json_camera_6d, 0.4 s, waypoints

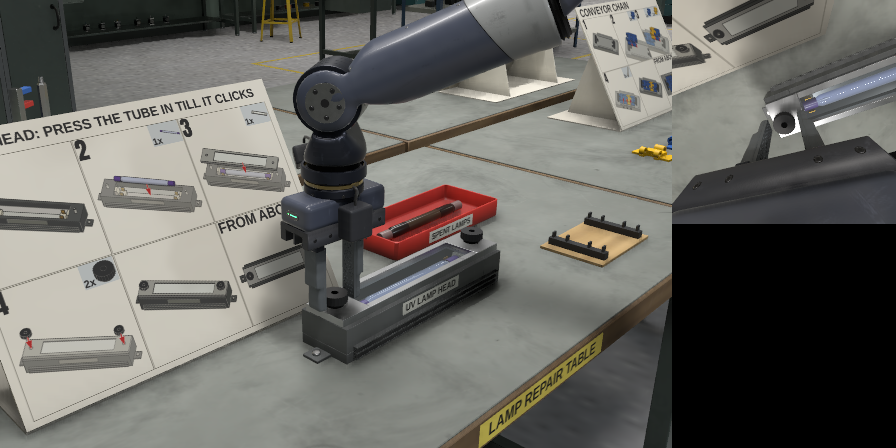R -1 76 869, 1 93 37, 75 -25 61, 39. Base. Camera 1316, 0 -93 -37
{"arm": {"position": [-0.001, 0.076, 0.869], "rotation": [-0.658, -0.276, 0.701, 0.753, -0.250, 0.609], "gripper": 0.039}, "base": [0.000, 0.000, 0.000]}

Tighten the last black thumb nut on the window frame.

{"arm": {"position": [-0.001, 0.076, 0.869], "rotation": [-0.659, -0.275, 0.700, 0.752, -0.251, 0.609], "gripper": 0.000}, "base": [0.000, 0.000, 0.000]}
